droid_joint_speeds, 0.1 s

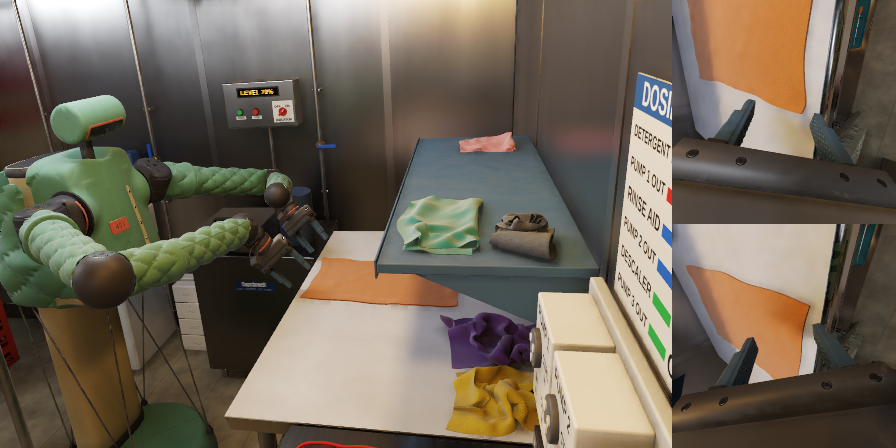R joints 94 37 -101 126 -134 70 -10, 715 -3 967, 63 22 -75, -71 -24 -66, 70. L joints 59 61 -61 133 45 -78 -31, 695 237 967, 65 -11 -75, -74 12 -66, 70. Torso joints 627. Base. Camera 1306 -1340 1646, -30 89 -34, 95 30 -8

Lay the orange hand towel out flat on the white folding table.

[-0.03, 0.00, -0.01, 0.00, -0.03, 0.00, 0.00, 0.37, 0.00, -0.02, -0.01, -0.02, 0.02, -0.03, -0.01, 0.37, -0.001, 0.000, 0.000, 0.00]
